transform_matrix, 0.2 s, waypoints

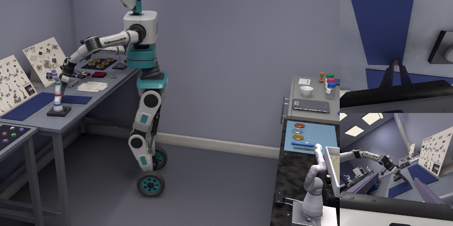R 484 24 199, 17 98 -7, 81 -18 -56, 128. L 549 291 27, 35 4 -94, -10 99 0, 19. Base. Camera -262 2906 1041, 3 -92 -39, -100 -4 0
right matrix: 0.563 0.809 0.167 0.484 -0.038 -0.176 0.984 0.024 0.826 -0.560 -0.068 0.199; gripper: 0.128
left matrix: -0.932 -0.100 0.348 0.549 -0.094 0.995 0.035 0.291 -0.350 0.000 -0.937 0.027; gripper: 0.019
base: 0.000 0.000 0.000

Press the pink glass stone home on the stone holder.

left matrix: -0.932 -0.102 0.348 0.549 -0.095 0.995 0.036 0.291 -0.350 0.000 -0.937 0.027; gripper: 0.000
